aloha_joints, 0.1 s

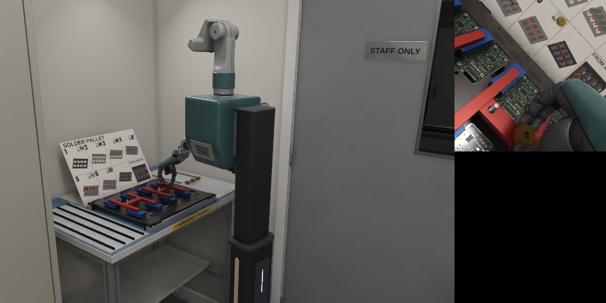R joints 14 28 -24 115 27 -75 10, 498 -98 78, 1 1 -100, 91 41 2, 21, tips 15 26 124, 24 63 125, 6 62 125, -10 43 56, -22 42 51. Torso joints 808. Base. Camera -848 903 669, 67 -69 -26, -71 -70 2
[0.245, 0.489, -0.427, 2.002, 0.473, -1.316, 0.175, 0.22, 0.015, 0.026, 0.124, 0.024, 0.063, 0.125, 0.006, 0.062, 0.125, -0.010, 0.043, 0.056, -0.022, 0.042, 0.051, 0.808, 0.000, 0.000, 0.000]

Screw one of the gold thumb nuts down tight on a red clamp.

[0.238, 0.484, -0.426, 1.999, 0.465, -1.276, 0.167, 0.25, 0.015, 0.026, 0.124, 0.023, 0.064, 0.125, 0.006, 0.064, 0.125, -0.011, 0.043, 0.056, -0.022, 0.042, 0.051, 0.808, 0.000, 0.000, 0.000]
